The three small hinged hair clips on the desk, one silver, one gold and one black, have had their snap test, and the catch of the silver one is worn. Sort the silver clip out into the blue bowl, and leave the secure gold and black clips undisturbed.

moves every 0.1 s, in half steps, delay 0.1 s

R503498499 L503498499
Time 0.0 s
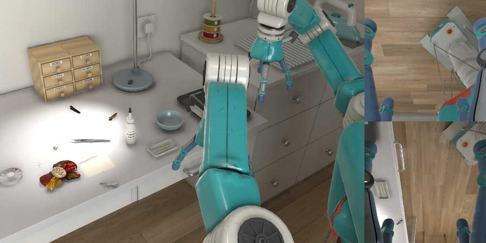C536 R555624464500600500485500401126t500427623i572500623m500572623r428500623e597605511 L521632390500600500515500599126t500573623i573500623m500427623r427500623e524602321

R502502501 L500502500
R500514500e497518501 L500514500e496516500
R500530500e495534502 L500532500e493534501
R498544499e496544503 L500546500e489544499
R500548500e498544504 L500548500500500500500e489546499
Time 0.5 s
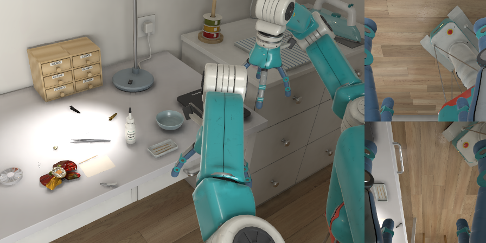C536 R555630464500600500485500401126t500427623i572500623m500572623r428500623e597609512 L520638390500600500515500599126t500573623i573500623m500427623r427500623e523606321

R503540499e498540504 L503538499e491542500
R502532501500500500500e497536501 L500532500e491538500
R500536500e496540503 L501536498e490542502
R501536498e495540502 L503536499e488542501
R503534499e496538503 L502534501e490538502
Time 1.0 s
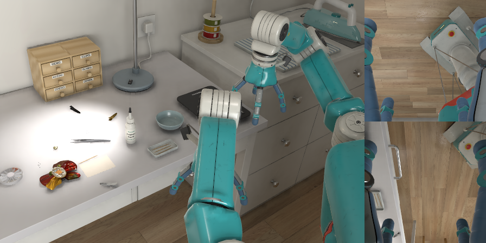C536 R554642464501600500485500401126t500427623i572500623m500572623r428500623e597620513 L520650390500600500515500599126t500573623i573500623m500427623r427500623e520618321

R504530500e499536502 L503528499e490536502
R504528500e495538502 L504526500e490536502
R503516499e491534500 L504516500e494528504
R504502500 L504500500
hold
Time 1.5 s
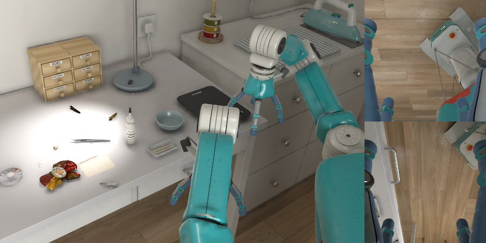C536 R555649464501600500485500401126t500427623i572500623m500572623r428500623e595630513 L521657390500600500515500599126t500573623i573500623m500427623r427500623e518627322

hold
hold
hold
hold
hold
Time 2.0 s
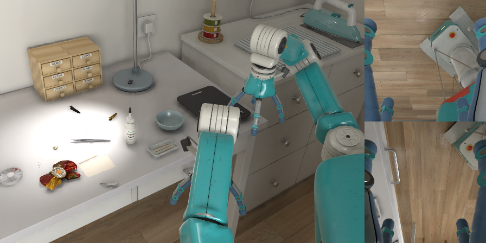C536 R555649464501600500485500401126t500427623i572500623m500572623r428500623e595630513 L521657390500600500515500599126t500573623i573500623m500427623r427500623e518627322

R501498498
hold
hold
hold
Ri501500500r499500500
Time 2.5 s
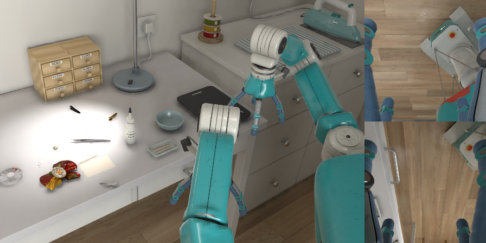C536 R555649464501600500485500401126t500427623i572500623m500572623r428500623e595630513 L521657390500600500515500599126t500573623i573500623m500427623r427500623e518627322

Ri506500498r494500498
Ri512500494r488500494
Ri519500488r481500488
Ri517500489r483500489
Ri513500490r487500490
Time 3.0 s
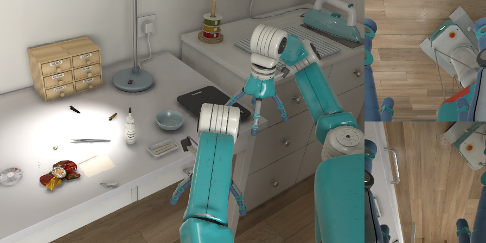C536 R555649464501600500485500401126t500427623i586500617m500572623r414500617e595630513 L521657390500600500515500599126t500573623i573500623m500427623r427500623e518627322

Ri508500494r492500494
hold
hold
R483502494499504502500t500506500m500494500
R463506488501506503500t500512500m500488500e470496494
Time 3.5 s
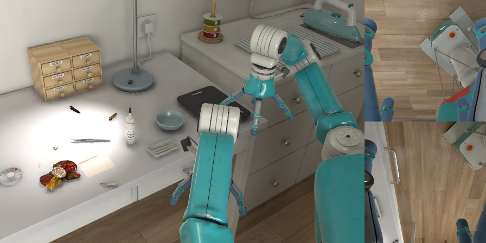C536 R555649464500600500485500401126t500427623i597500608m500572623r403500608e595630513 L521657390500600500515500599126t500573623i573500623m500427623r427500623e518627322

R444510483501506503500t500512500e457492488
R433510478501508503500t500510499m500490499e449488481
R421514474501508503500t500507500m500490500e443486476
R411514472501506503500t500505500m500489500e441480471
R411516472501506503500t500505500m500488500e444476465
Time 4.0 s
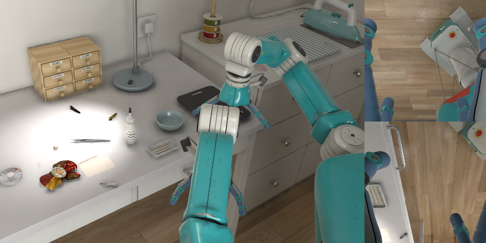C536 R536653458499600501478500402099t500443623i597500608m500556623r403500608e583628509 L521657390500600500515500599126t500573623i573500623m500427623r427500623e518627322

R411518472500508504500t500506500m500489500e447474463
R411518472500508504500t500507500m500489497e446480460
R411516472500508504500t500508500m500488493
R408518474501508503500t500508500m500488490
R409518477501506503500t500508498m500488490
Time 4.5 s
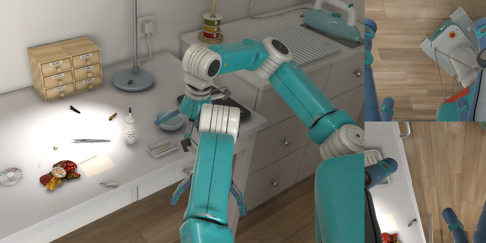C536 R511658450497600501471500404072t500453623i597500608m500538619r403500608e567623498 L521657390500600500515500599126t500573623i573500623m500427623r427500623e518627322

R412518474500506504500t500508496m500489494
R411516473500508504500t500510493m500489497
R409518472501508503500t500512490m500490499
R410518471503506504500t500512491m500494499
R411522472502506505500m500496500
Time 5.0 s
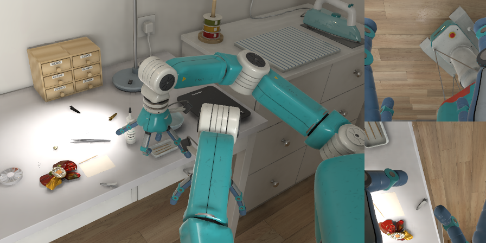C536 R486664443495600502465500406041t500468615i597500608m500523611r403500608e549626482 L521657390500600500515500599126t500573623i573500623m500427623r427500623e518627322

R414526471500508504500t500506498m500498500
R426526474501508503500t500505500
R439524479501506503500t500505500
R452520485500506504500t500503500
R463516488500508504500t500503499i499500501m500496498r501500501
